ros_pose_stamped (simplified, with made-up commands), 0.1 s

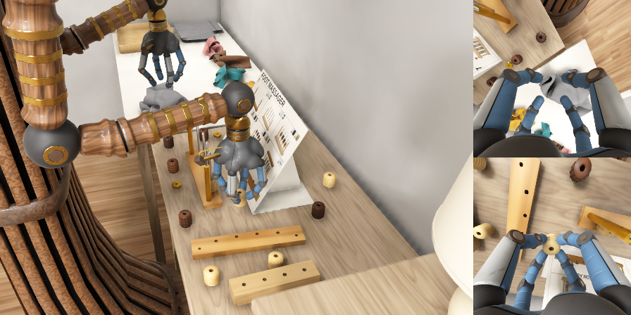R 423 -149 100, 1 0 -100, 54 84 1, 32, tips 0 -27 179, 25 0 178, 0 24 179, -26 -1 178. L 307 406 214, 0 0 -100, -98 -21 0, 59, tips 0 39 179, 39 0 179, 0 -39 179, -39 0 179. Base. Camera 176 -1028 836, 22 80 -56, 96 -27 -2
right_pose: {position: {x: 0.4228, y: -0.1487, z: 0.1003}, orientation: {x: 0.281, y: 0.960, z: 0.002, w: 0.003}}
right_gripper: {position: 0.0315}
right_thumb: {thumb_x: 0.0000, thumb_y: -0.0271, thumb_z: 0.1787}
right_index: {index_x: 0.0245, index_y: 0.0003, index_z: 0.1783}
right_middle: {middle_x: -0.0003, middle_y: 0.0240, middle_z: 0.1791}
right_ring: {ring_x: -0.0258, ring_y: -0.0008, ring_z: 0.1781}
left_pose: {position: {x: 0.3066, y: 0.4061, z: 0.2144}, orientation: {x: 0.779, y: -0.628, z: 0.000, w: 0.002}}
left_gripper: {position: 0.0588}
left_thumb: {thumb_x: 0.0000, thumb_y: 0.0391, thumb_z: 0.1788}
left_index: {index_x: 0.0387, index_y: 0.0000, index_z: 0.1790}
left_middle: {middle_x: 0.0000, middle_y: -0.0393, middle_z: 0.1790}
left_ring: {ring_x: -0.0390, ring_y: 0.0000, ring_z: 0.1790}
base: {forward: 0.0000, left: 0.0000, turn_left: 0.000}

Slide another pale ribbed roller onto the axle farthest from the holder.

right_pose: {position: {x: 0.4193, y: -0.1283, z: 0.1478}, orientation: {x: 0.280, y: 0.960, z: 0.000, w: 0.000}}
right_gripper: {position: 0.0165}
right_thumb: {thumb_x: 0.0000, thumb_y: -0.0140, thumb_z: 0.1721}
right_index: {index_x: 0.0075, index_y: -0.0002, index_z: 0.1690}
right_middle: {middle_x: -0.0002, middle_y: 0.0049, middle_z: 0.1685}
right_ring: {ring_x: -0.0096, ring_y: 0.0005, ring_z: 0.1696}
left_pose: {position: {x: 0.3068, y: 0.4062, z: 0.2143}, orientation: {x: 0.779, y: -0.628, z: 0.000, w: 0.002}}
left_gripper: {position: 0.0589}
left_thumb: {thumb_x: 0.0000, thumb_y: 0.0390, thumb_z: 0.1795}
left_index: {index_x: 0.0388, index_y: 0.0000, index_z: 0.1793}
left_middle: {middle_x: 0.0000, middle_y: -0.0389, middle_z: 0.1783}
left_ring: {ring_x: -0.0387, ring_y: 0.0000, ring_z: 0.1783}
base: {forward: -0.0001, left: 0.0000, turn_left: 0.000}
